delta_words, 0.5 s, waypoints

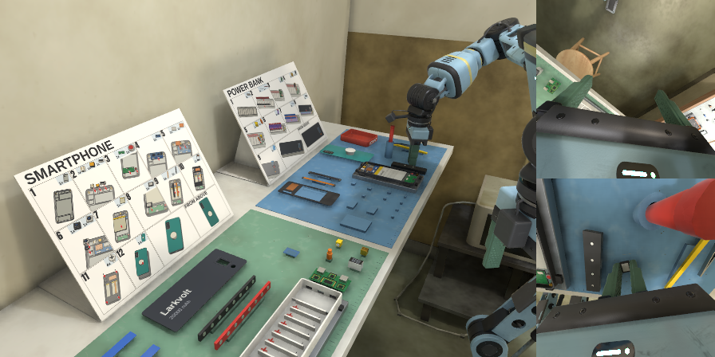R 460 584 1242, 0 100 0, 14 0 99, 16. L 317 377 416, 0 100 0, 8 0 -100, 110. Base. Camera 1418, 0 46 89, 100 0 0

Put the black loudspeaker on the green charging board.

R up 12 away 1 tipaway 0 close 2 L left 1 cw 1 B500500500
